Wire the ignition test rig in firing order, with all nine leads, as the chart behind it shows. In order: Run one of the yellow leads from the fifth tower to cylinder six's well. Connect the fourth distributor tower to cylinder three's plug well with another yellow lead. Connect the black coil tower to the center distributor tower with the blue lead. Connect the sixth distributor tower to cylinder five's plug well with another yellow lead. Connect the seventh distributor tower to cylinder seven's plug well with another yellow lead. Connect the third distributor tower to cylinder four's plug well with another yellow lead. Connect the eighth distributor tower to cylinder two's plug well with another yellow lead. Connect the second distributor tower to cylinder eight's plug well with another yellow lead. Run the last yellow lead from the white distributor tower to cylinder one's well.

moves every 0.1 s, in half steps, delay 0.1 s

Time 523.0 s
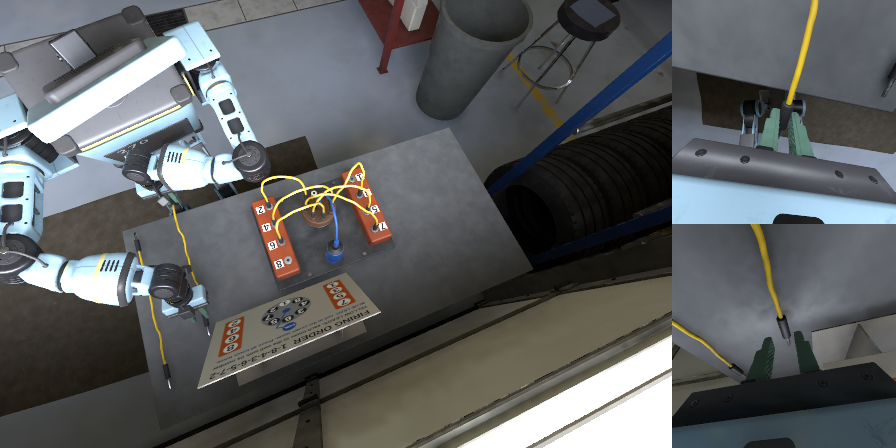C570 R417763261513593465594500535029e338687289 L381757358502600496406500465014e457703366

R505536487500500500471
R502518492
hold
hold
L500498500499498503500
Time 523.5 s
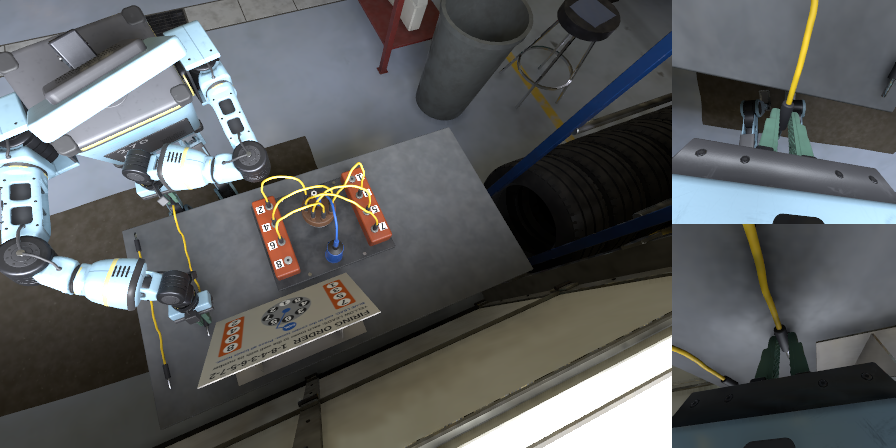C570 R418768259513593465594500535013e339690290 L381757358502600496406500465014e457703366

R502492503502502499500 L498482497508492519500
R506484505502504496500 L496464493516486538500
R517480510504508492500 L503448491517484556500
R523482516508514487500 L513438487513484569500
R533482524513520479500 L525434488507486575500
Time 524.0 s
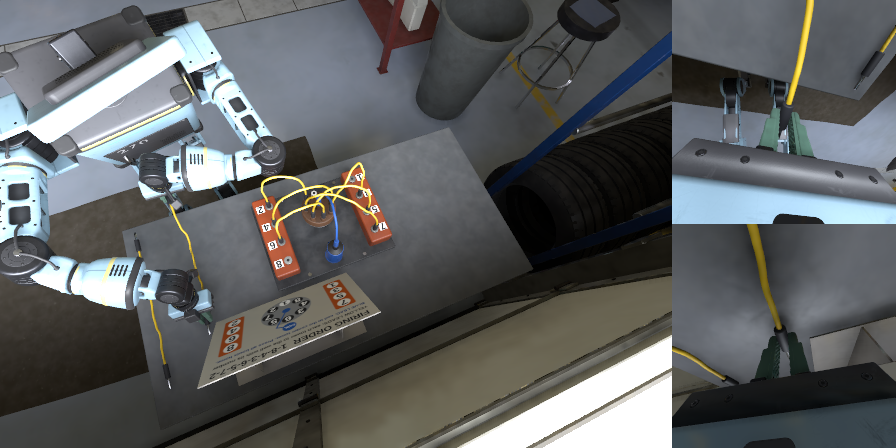C570 R421764262516593467596493529013e339689290 L382746356463593505417469453014e473711379

R539486529515524475500 L535432491497488577500
R541488532519526475500 L548436496485486573500
R545490535523528473500 L563440503476484572500
R548486535523530473500 L575448507466480567500
R548482535523530473500 L584456510460472559500
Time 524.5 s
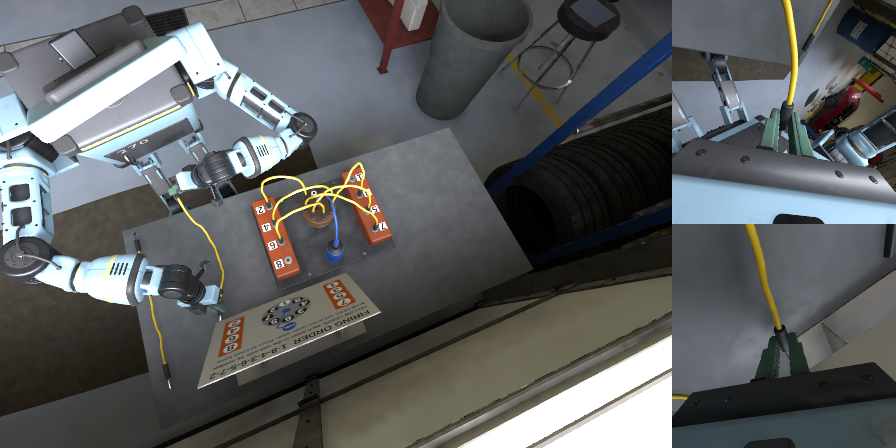C570 R433760270532592478594467500013e340692290 L396729355414548484463419455014e490729420

R545480535524526474500 L591468513459468543500e511516676
R542480530525522476500 L594478514459466528500e502490660
R541476528523522477500 L598488513460466515500e492478645
R541476528523522477500 L604500514461468500500
R544476528523520477500 L607506515462470487500
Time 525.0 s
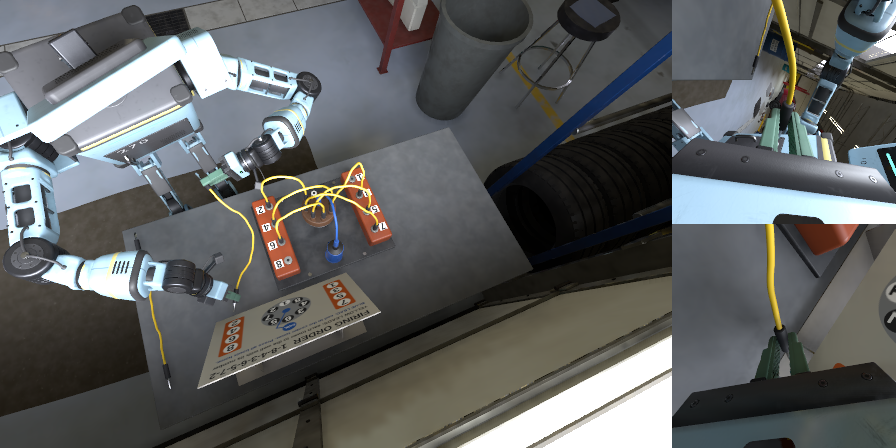C570 R445754279549587488581450470013e342694291 L423724359417515446492402484014e490726462

R545476527528520476500e509508503 L617506512460476474500
R549470530529522475500 L627502513459482460500
R552468530532522476500 L634498516462488451500
R553468532533522478500 L635496517465490449500
R550468531535522476500 L634496520470490445500e486480533
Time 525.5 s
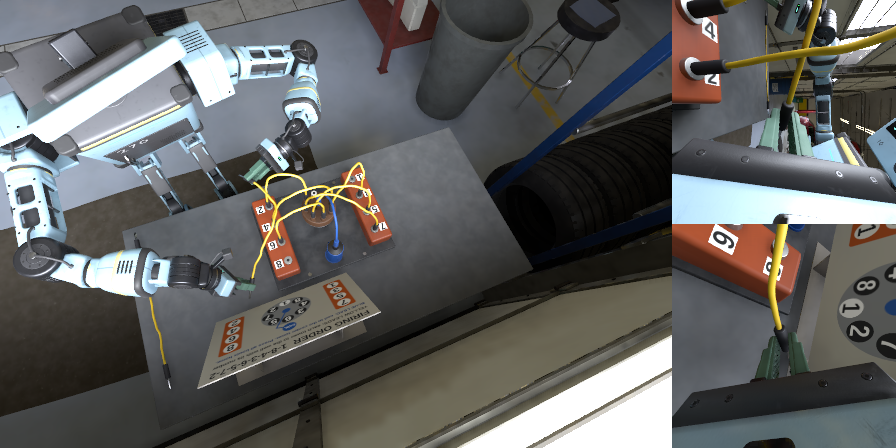C570 R458746287565576500560448440013e346697292 L457724363433520428457411515014e488714479

R550466534536522475500 L634498520475486442500e483498528
R552464537542522476500 L637506513480478439500
R556462544548522475500 L640510504485470435500
R556464544549520476500 L631508491487462434500
R551466540549520476500 L616502479486460437500
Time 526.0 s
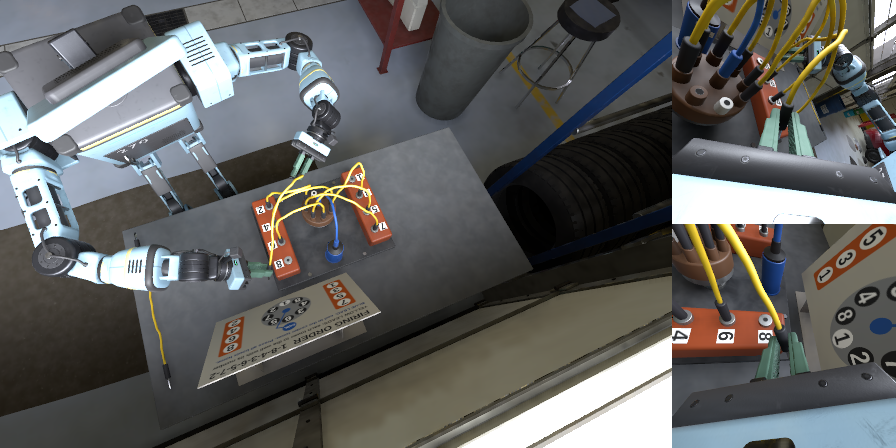C570 R473737298581557512535468412013e351704296 L494725365468536412412454513014e484714485

R547472538549518479500 L593492470482460437500
R541484532546516483500 L571486469478464440500
R531502525535512488500 L542494476480472453500
R517518515522508490500 L517508486485484471500
R507516507511504495500 L503508493491492487500
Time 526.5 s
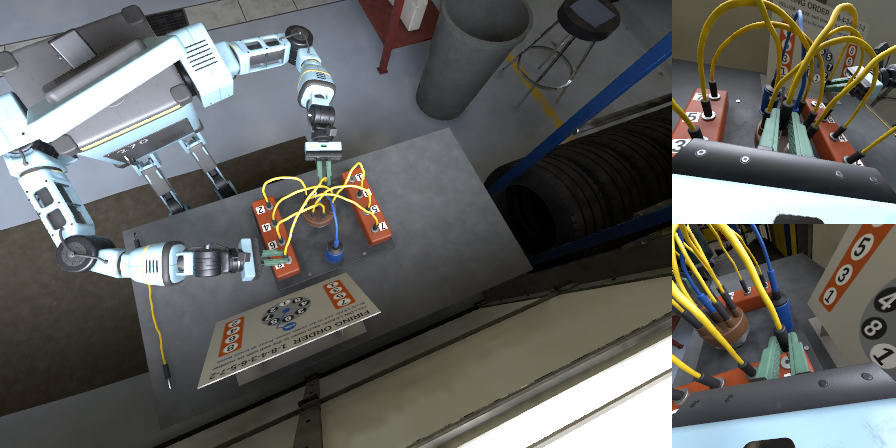C570 R483734305590539518520499402013e356712300 L510724359509526404401498490014e485709486

L498504497497498495500
hold
R500502500 L500500500
hold
hold
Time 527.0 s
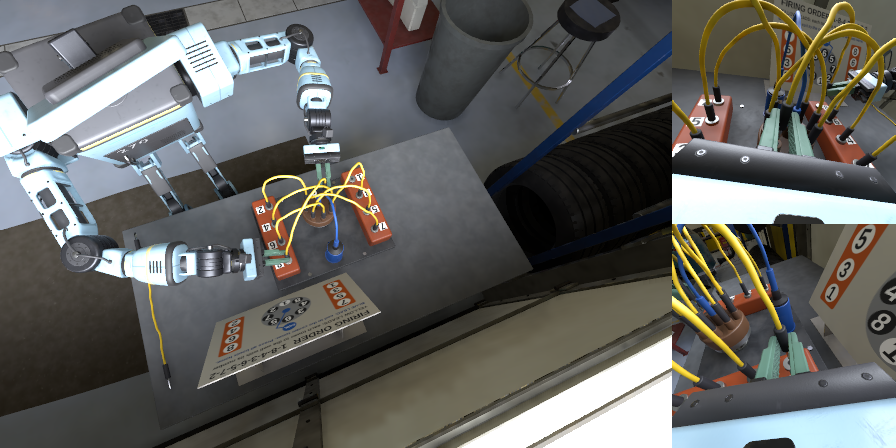C570 R483735305591538518520500402013e356713301 L510725358511524404401500489014e485708486

R497506499 L501508502
R496514501499500498500 L499516503497500499500
R496522501 L499522503
R498526501 L501524502e496514501
R500532500501500502500 L500532500e495524496
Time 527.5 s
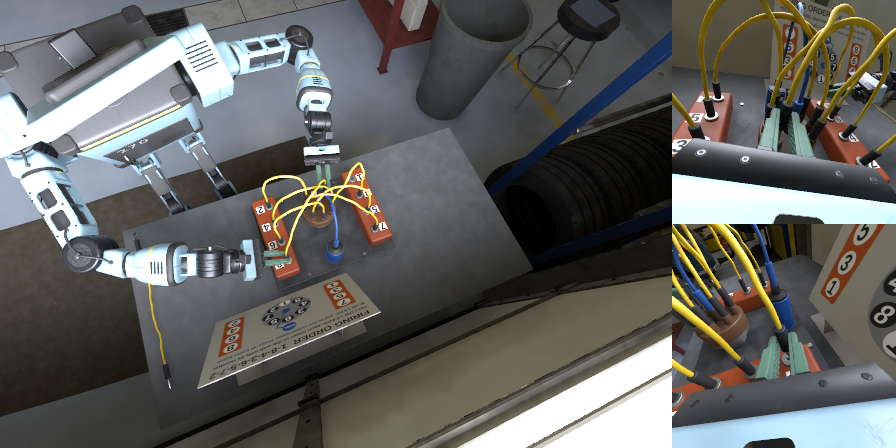C570 R482739306591537518520500402013e355716301 L510728359511522403401500489014e484710486

R501546497499500506500 L501548502506498501500e492532498
R502556499499500506500 L501554502508498502500e491538497
R501564497498500508500 L501560502508500502500e494528495
R501560497 L503556501509502503500e499510496
Le502500496
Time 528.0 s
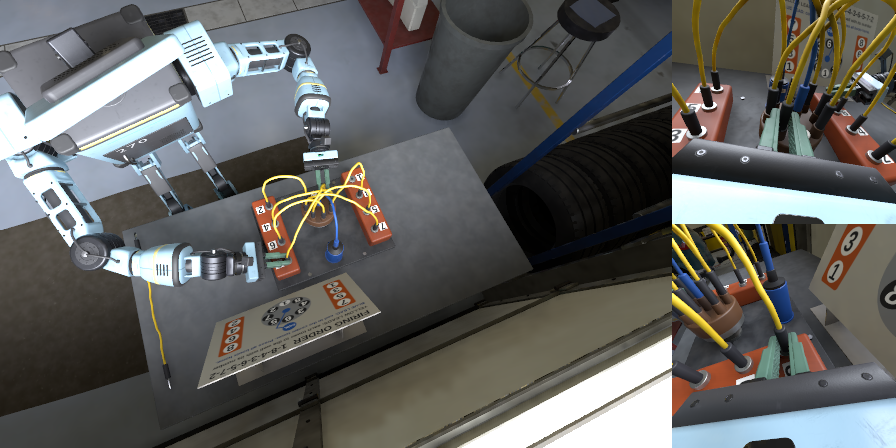C570 R482746306591537518520499402013e357721304 L510735358512521403401502488014e483718485

R499540498 L501536502
R499530498500500510500 L501526502508500504500
R499514498502500506500 L501512502505500504500
R499500498502498503500 L500498500502502503500
R499496498 L500494500
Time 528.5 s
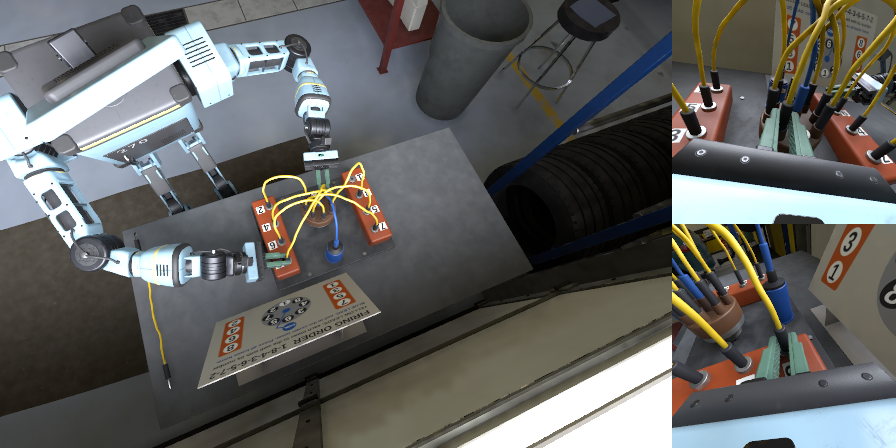C570 R482746306591537519520500402013e356721303 L510735358511522403401500489014e482718486

R499494498498500501500
hold
hold
R499494498500500500515 L498494501499500498514
L499494503499500498509
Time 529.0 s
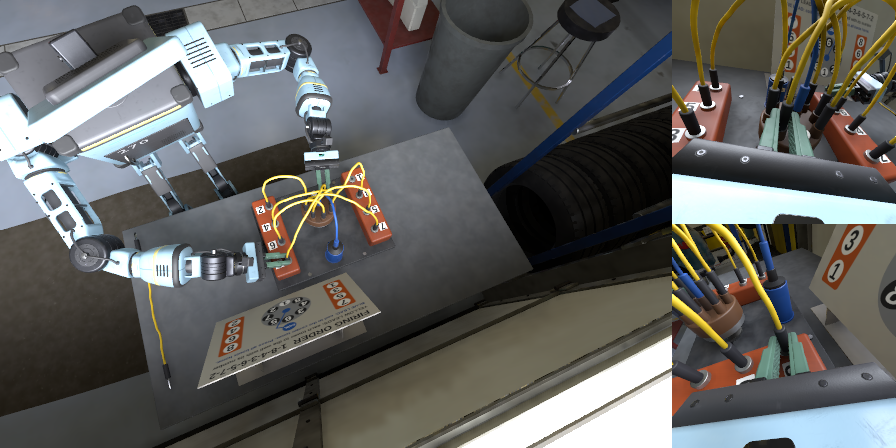C570 R482746306591538519520500402013e356720303 L510735358511523403401500489014e483717486

hold
hold
hold
hold
R496504501 L499498503
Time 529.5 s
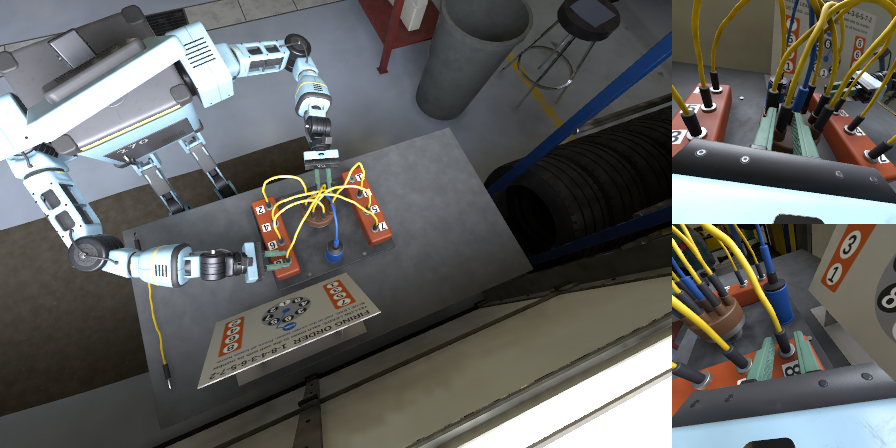C570 R482745306591538518520500402028e356719303 L510734359511522403401501489023e482718486

R474492498501500502500 L499480523497496495500
R449480493501500504500 L497456546492492484505
R447480500503498512500 L503416547481486465500
R458490509505496521500 L511380531468482446500
R470500516504498527500 L515360514463478438500
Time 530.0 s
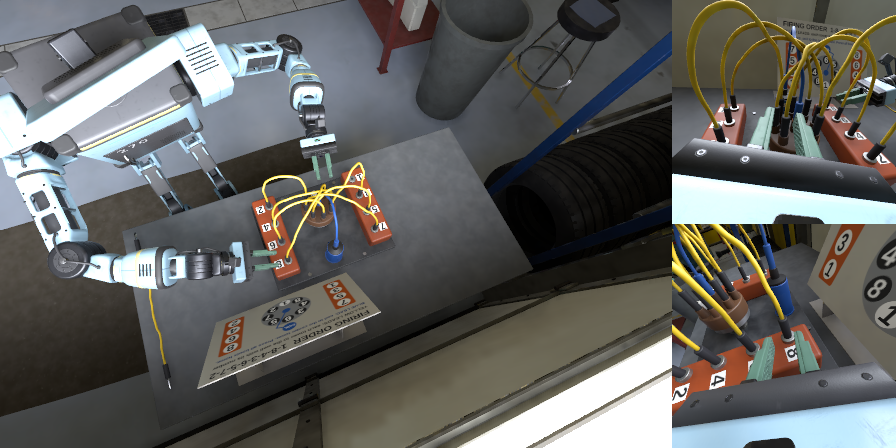C570 R472741306587545520521503402028e347713296 L511716367524504403405523478028e472727492

R472508516503500529500 L512356504463476438500
R474508515504500531500e505456494 L507364488468478449500e501584412
R476508514503502529500 L504378473473482463500
R478508515501504526500 L508394458481486479500
R477508513501504523500 L511412444491492497500
